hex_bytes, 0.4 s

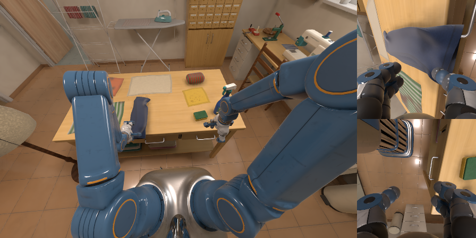R 205 561 293, 0 100 0, -8 0 100, 56, tips 0 -40 116, 15 39 118, -15 39 118. L -308 679 372, -5 68 73, 6 73 -68, 52, tips 0 39 116, 15 -36 118, -15 -36 118. Camera 1613, 0 83 56, 100 0 0

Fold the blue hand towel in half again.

8008008008008008008268008008008008008008008008008519C95D086C8017FB768800800800800800800800800800
